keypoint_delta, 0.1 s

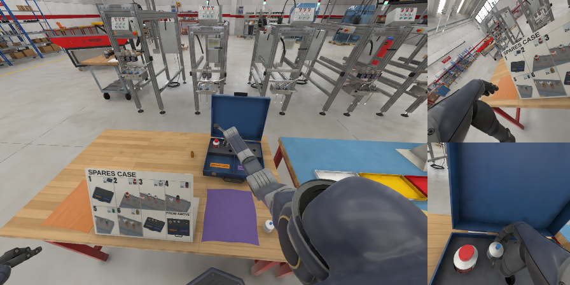R 86 645 713, -25 95 20, 53 -4 85, 30, tips 15 25 124, 24 70 125, 6 69 125, -10 43 56, -22 42 51. L -431 463 33, -12 97 22, 46 26 -85, 96, tips 15 12 123, 21 -106 124, 4 -106 125, -13 -107 122, -28 -104 102. Base. Head -28 42. Camera 704, 0 67 74, 100 0 0

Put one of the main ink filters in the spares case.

R500503500497500496502500504t500497500i500503500m500503500r500500500l500500500 L500500500 B500500500
